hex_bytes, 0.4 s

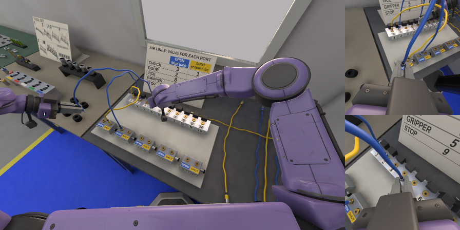R -95 512 467, -30 77 56, 88 0 48, 11. L -419 439 361, 63 67 40, 54 -1 -84, 11. Base. Camera 1487, 0 80 60, 100 0 0

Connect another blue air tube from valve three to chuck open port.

91D76C9A38128AC802FFF716803A5E7F979E7F2FFA800800800
